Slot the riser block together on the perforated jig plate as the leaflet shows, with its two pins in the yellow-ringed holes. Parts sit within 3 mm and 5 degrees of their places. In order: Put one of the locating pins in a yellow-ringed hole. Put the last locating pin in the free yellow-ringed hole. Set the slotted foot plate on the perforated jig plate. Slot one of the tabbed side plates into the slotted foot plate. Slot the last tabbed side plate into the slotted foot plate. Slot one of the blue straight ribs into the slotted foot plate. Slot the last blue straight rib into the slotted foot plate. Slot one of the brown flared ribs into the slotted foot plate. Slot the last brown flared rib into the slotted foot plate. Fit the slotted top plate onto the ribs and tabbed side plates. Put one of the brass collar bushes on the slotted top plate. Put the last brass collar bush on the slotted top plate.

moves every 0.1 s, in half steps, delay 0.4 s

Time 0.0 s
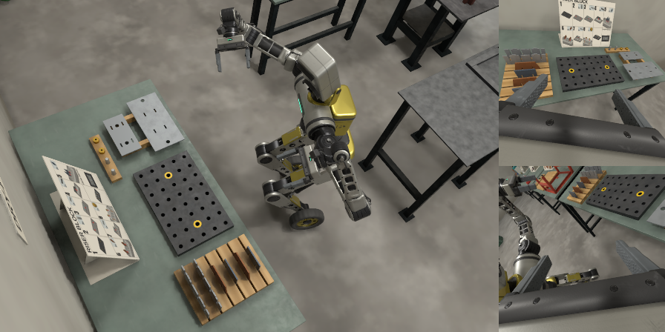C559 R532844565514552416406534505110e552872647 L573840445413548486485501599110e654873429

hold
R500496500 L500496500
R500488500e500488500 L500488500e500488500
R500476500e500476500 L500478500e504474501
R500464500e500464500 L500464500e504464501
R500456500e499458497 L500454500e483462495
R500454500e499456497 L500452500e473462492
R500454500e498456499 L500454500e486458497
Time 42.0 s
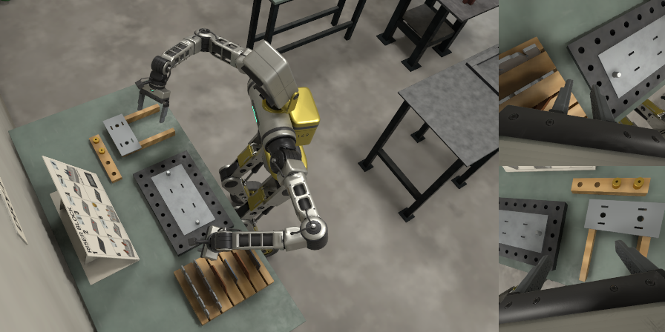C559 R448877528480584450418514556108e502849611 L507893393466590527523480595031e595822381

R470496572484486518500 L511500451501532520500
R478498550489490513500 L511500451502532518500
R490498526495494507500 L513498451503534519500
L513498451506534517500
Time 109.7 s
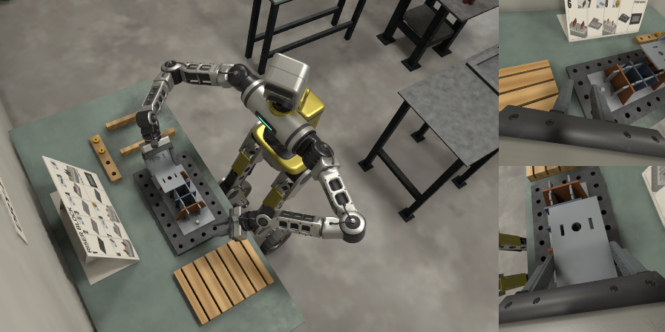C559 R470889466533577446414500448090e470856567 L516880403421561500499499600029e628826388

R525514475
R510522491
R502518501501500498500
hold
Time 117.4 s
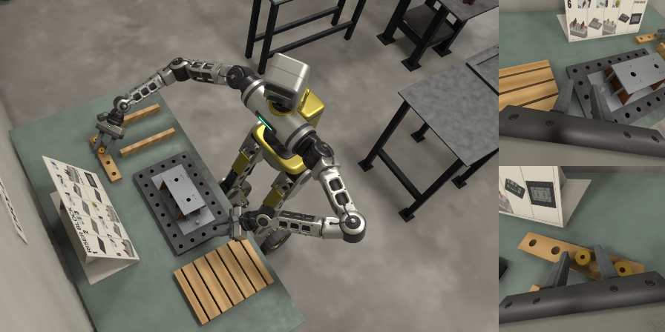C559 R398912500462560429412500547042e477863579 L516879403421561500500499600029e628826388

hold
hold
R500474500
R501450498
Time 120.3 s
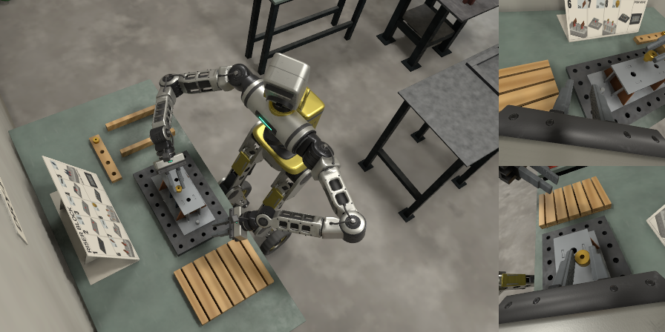C559 R486882443538560430412500453025e469863552 L516879403421561500499499600029e628826388

hold
hold
R500500500
hold
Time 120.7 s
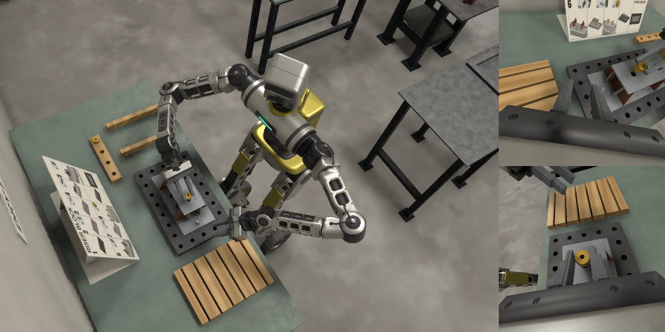C559 R494885438544560433416500445025e470865546 L516879403421561500500499600029e628826388

R501504503
R501508503
R501510503
R500510500
R500512500
R500512500
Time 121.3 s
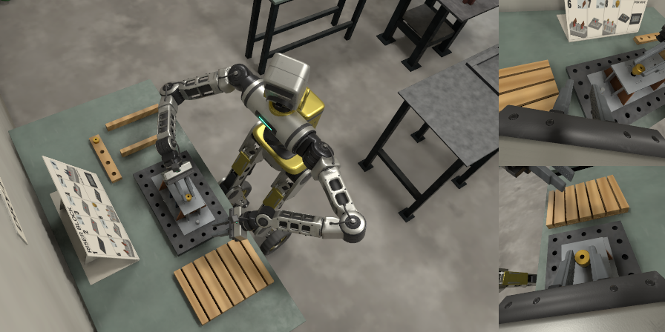C559 R494887438544559432416500446025e471866546 L516879403421561500500499600029e628826388

R500510500
R500508500
R500506500
hold
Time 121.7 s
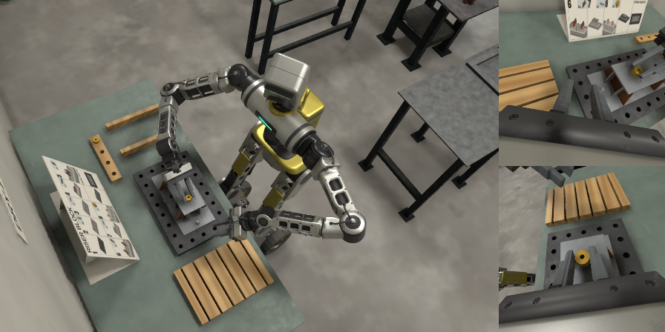C559 R494889438544559433416500446025e471867547 L516879403421561500500499600029e628826388

hold
R500504500502500501515
hold
hold
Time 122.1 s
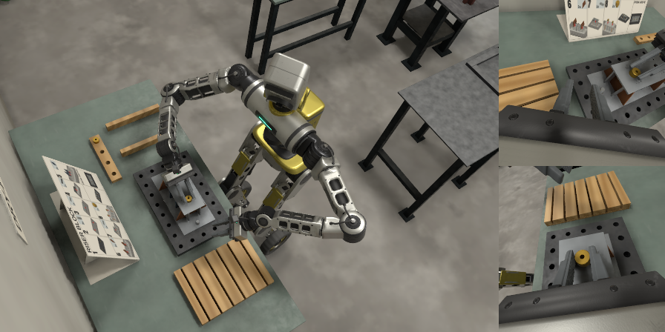C559 R494891438544559432416500446025e471868547 L516879403421561500500499600029e628826388

hold
R499488504
R494468510
R483456521500502500500
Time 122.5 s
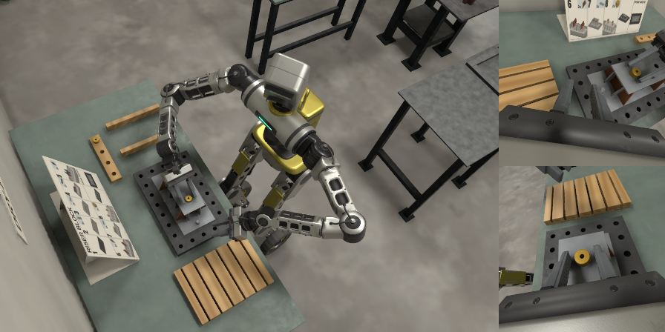C559 R494891438544560433416500446040e471868547 L516880403421561500500499600029e628826388

R471458529500506500500
R457470537501510498505
R441486546500516500500
R427498553500522500500
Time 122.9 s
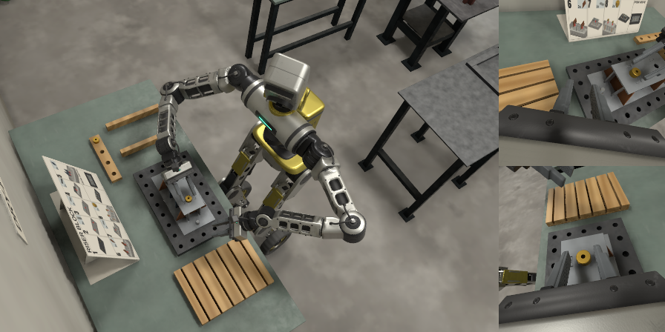C559 R493887440543560433416500446040e471866548 L516879403421561500500499600029e628826388

R418500560500524500500
R414500565500526500500
R412502566500526500500
R412504566500526500500
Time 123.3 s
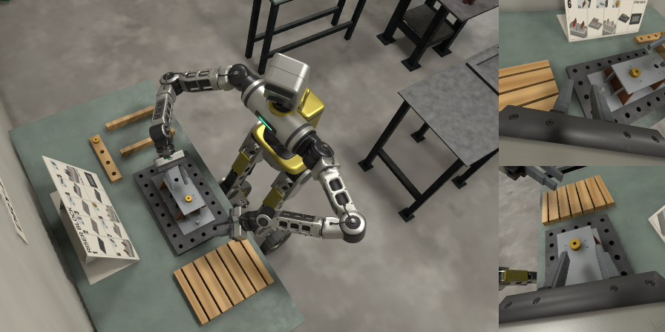C559 R482882449537560429411500454045e470862557 L516879403421561500500499600029e628826388

R412506566500528500500
R413510567500528500504
R412514566500526500500
R412518564500526500497
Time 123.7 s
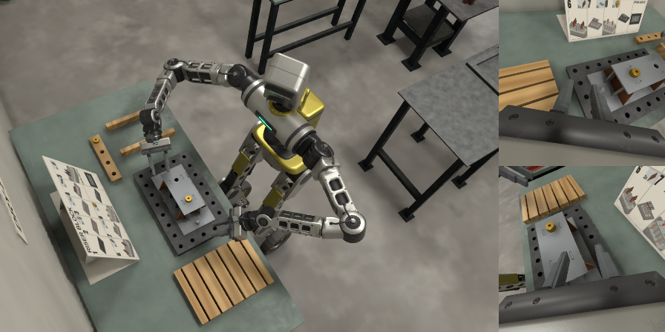C559 R463882463522560423404500472045e472858572 L516879403421561500500499600029e628826388

R414520565500528500500
R415524568500528500500
R413526567500526500500
R414530565500526500500
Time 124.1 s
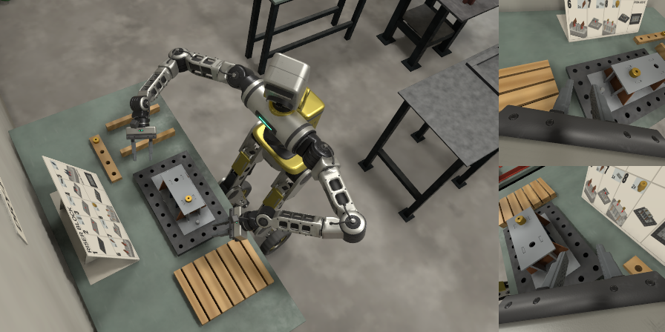C559 R444884477506560420400500492049e476854583 L516879403421561500500499600029e628826388

R414530565502526501500
R416530566502528501500
R416532566500528500500
R416532566499526502500
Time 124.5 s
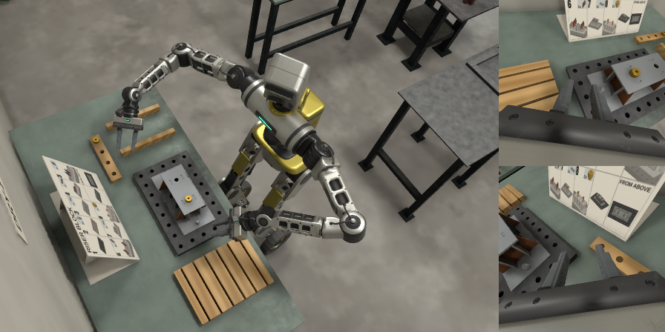C559 R425889492490559420401501513045e479851589 L516879403421561500500499600029e628826388

R419530565499526502500
R430526556502524501500e492506486
R449518542502518501500
R468510526500510500500
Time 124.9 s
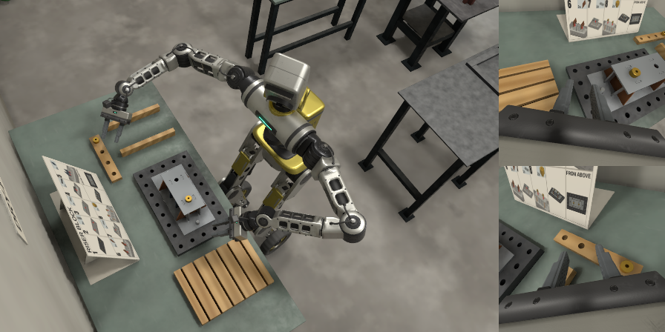C559 R407896506474560424405501532045e480853589 L516879403421561500500499600029e628826388

R487506512
hold
hold
hold
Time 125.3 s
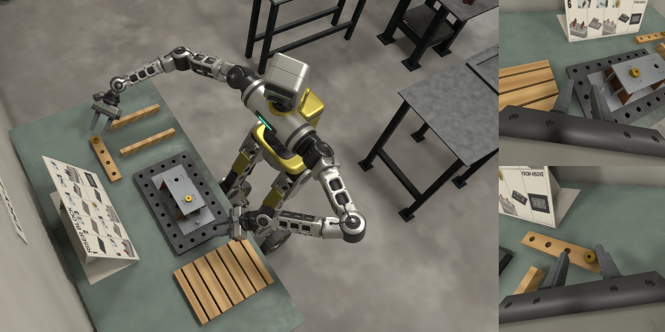C559 R394901517463560429411500546045e478855586 L516879403421561500500499600029e628826388

hold
R497516492500500500503
R492532486500502500497
R491538484
R492534486
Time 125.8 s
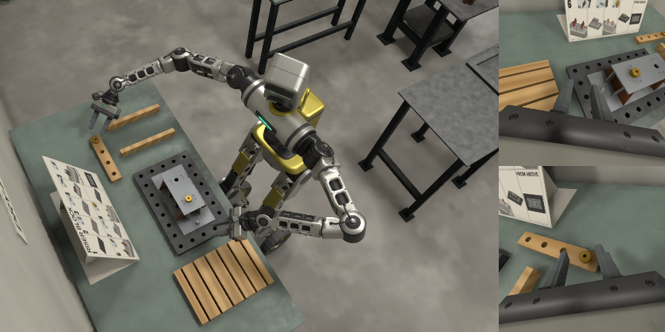C559 R393901518463560429412500547045e478855585 L516879403421561500500499600029e628826388

R494532487
R495528490
R496516494
R498504499
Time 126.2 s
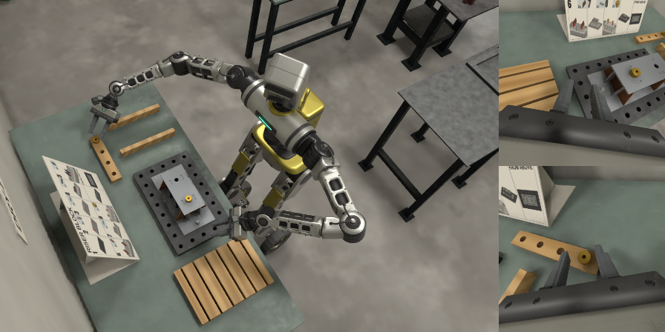C559 R391907515462560429412500547042e477859582 L516879403421561500500499600029e628826388

hold
R500500500502500501460
R500500500500500500460
R500500500500500500460
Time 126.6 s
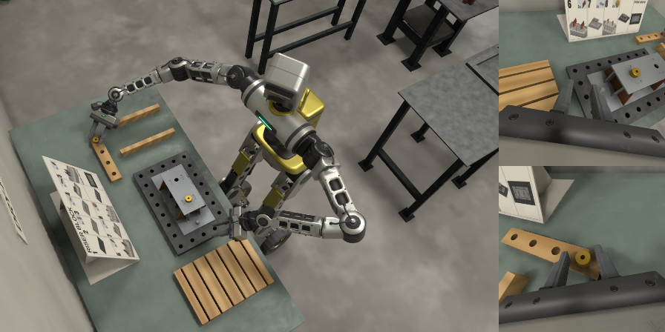C559 R390912513462560429412500547042e476862578 L516879403421561500500499600029e628826388

R500502500500500500490
R500500500500500500490
R500500500500500500490
hold
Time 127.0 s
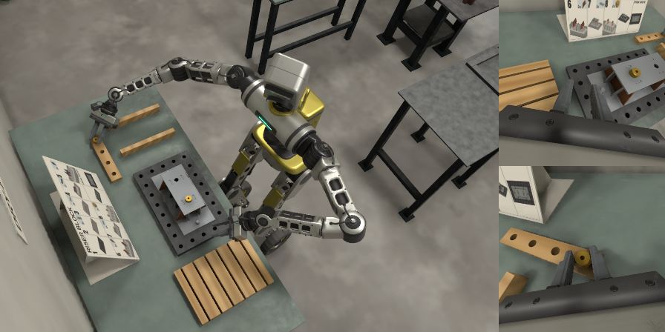C559 R390912513462560429412500547025e476862578 L516879403421561500500499600029e628826388

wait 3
R500476500
R503450499
R510432495500496500500
R523432485500492500500
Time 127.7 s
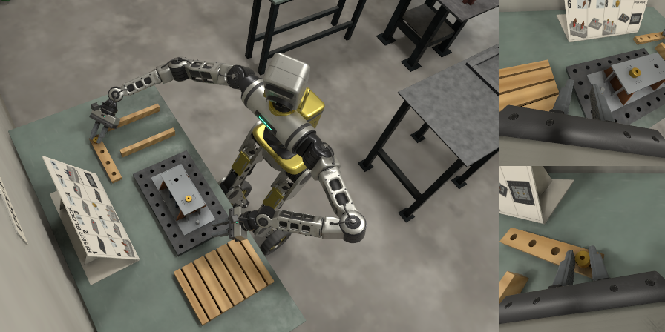C559 R390912513462560429412500547025e476862578 L516879403421561500500499600029e628826388

R543444472500486500500
R564460458500480500500
R580466450500474500500
R590466445498472499500
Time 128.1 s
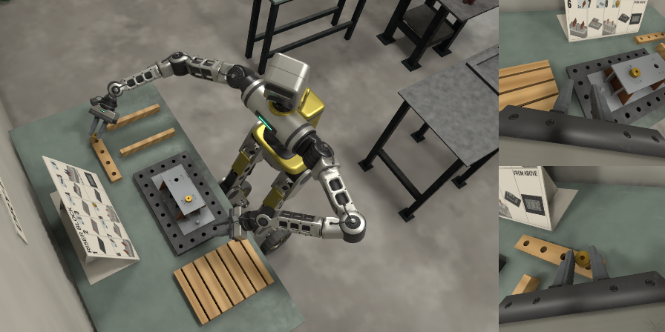C559 R392901512463560429411500546025e476858581 L516879403421561500500499600029e628826388

R594466442498470499500
R596468441500470500500
R596470441500470500500
R596474441500470500500
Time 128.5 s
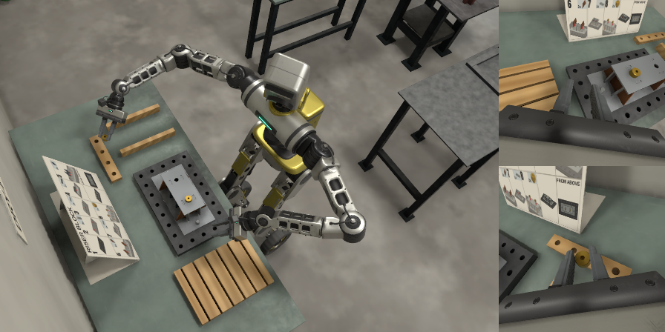C559 R406892503474560424405499531025e478852587 L516879403421561500500499600029e628826388

R596478441499470497500
R597482439498470499500
R599486440500470500500
R598490442500470500500
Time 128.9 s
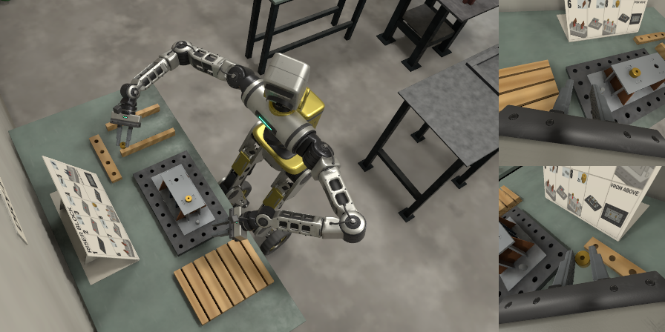C559 R427886491491560420401499510025e479850589 L516879403421561500500499600029e628826388

R598494442500470500500
R598498442500472500500e483516461
R597500444500472500500
R592500446498472499500
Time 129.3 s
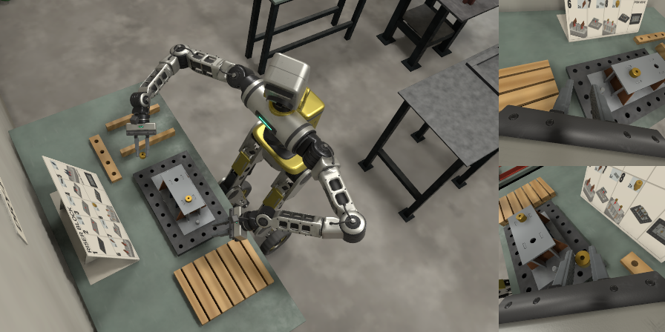C559 R449882478510560420401500488025e477852586 L516879403421561500500499600029e628826388

R578502455498478499500
R556504466500484500500
R533516481500490500500
R514528492
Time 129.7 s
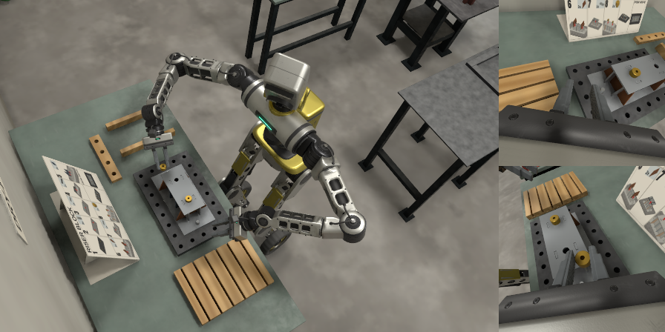C559 R470882465526560424406499467025e474856578 L516879403421561500499499600029e628826388

R503522499
hold
hold
hold
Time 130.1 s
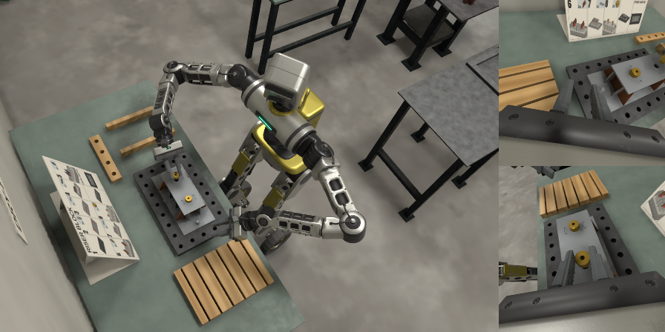C559 R481884459534560427410499457025e472860570 L516879403421561500499499600029e628826388

R501502503
R501504503
R502508501
R500510500
R500512500
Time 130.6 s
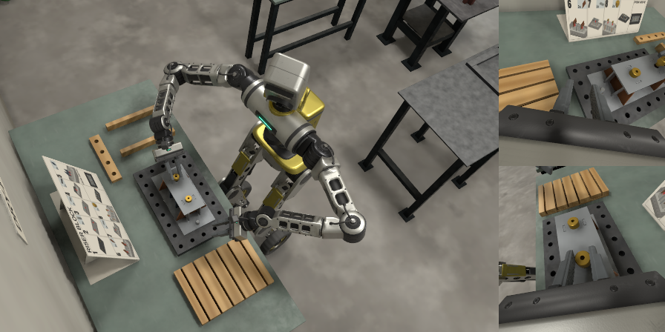C559 R481886459534559427410499457025e473861570 L516879403421561500500499600029e628826388

R500512500
R500510500
R500510500
R500508500
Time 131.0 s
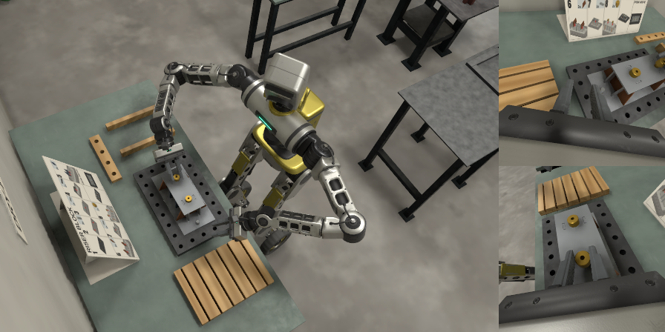C559 R481888459534560427410499457025e473861570 L516879403421561500500499600029e628826388

hold
hold
R500504500503500499515
hold
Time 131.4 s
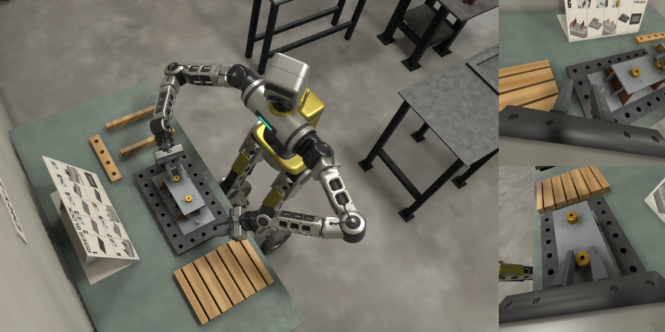C559 R481890459534559427410499457025e473862570 L516879403421561500500499600029e628826388

R500502500500500500500
hold
R498488506
R494468510
R489454522
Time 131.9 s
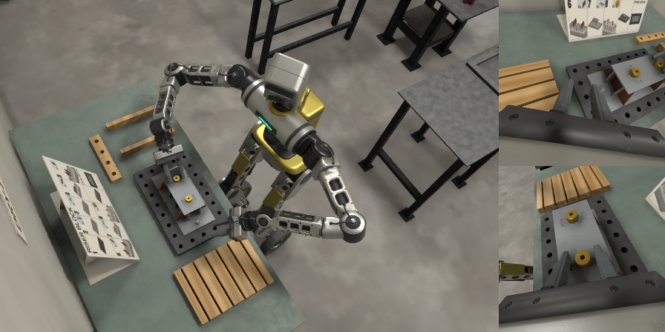C559 R481891459535560428410500457040e473862570 L516879403421561500500499600029e628826388

R487454533
R483462549
R479472565
R474480576
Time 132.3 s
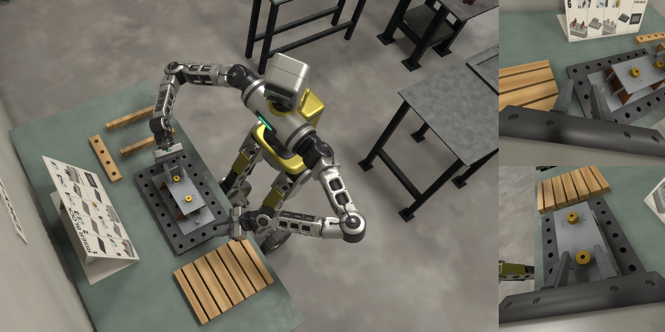C559 R480888460534560427410500457040e473861571 L516879403421561500500499600029e628826388

R473482586
R476482578500498500500
R480486561
R486492535 L500500500
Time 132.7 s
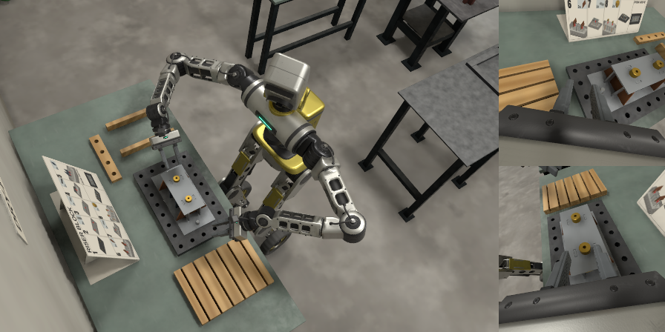C559 R477879471534560428410500457040e475855580 L516879403421561500500499600029e628826388

R494498515
hold
R500500500
hold
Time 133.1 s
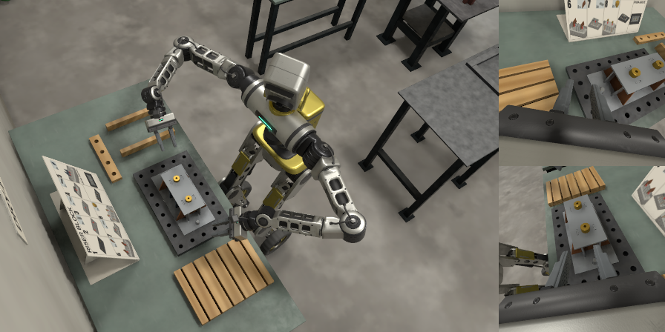C559 R471876487535560428410499457040e481845593 L516879403421561500500499600029e628826388

hold
hold
hold
hold
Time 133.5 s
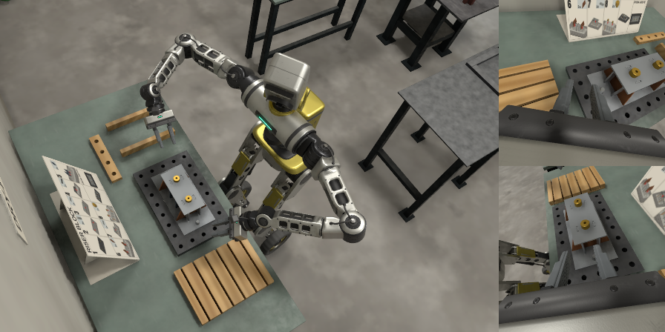C559 R471875489535560428410500456040e482844594 L516879403421561500500499600029e628826388

hold
hold
hold
hold
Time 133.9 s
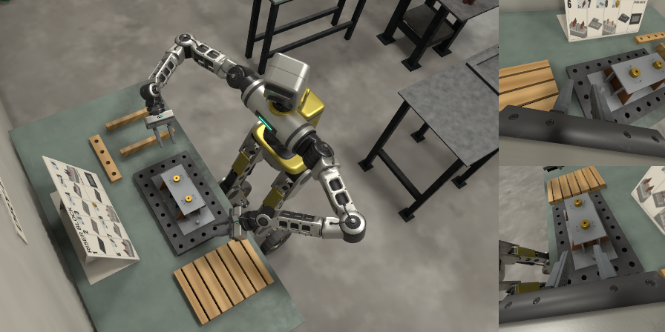C559 R471875489535560428410500456040e482844594 L516879403421561500500499600029e628826388

hold
hold
hold
hold
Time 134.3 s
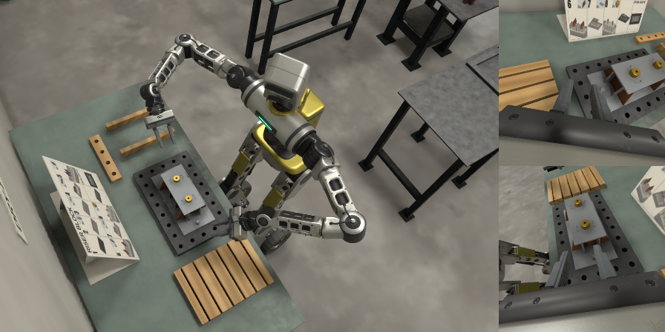C559 R471875489535560428410500456040e482844594 L516879403421561500500499600029e628826388

done
